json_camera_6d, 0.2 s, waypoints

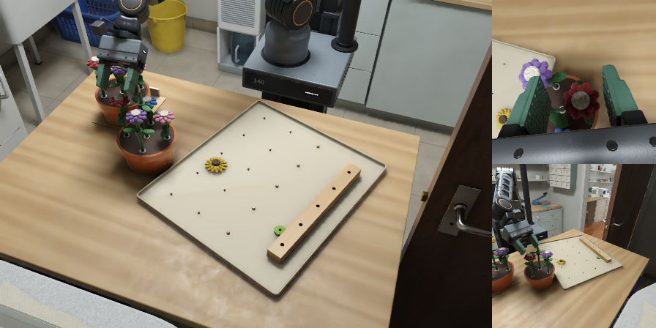R -294 -178 1104, -19 98 -9, -97 -17 15, 55. Base. Camera 898, 2 -70 -71
{"arm": {"position": [-0.294, -0.178, 1.104], "rotation": [-0.130, -0.113, -0.985, -0.973, -0.174, 0.149], "gripper": 0.055}, "base": [0.000, 0.000, 0.000]}

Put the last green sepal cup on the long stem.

{"arm": {"position": [-0.274, -0.191, 1.072], "rotation": [-0.087, -0.115, -0.990, -0.986, -0.133, 0.102], "gripper": 0.055}, "base": [0.000, 0.000, 0.000]}
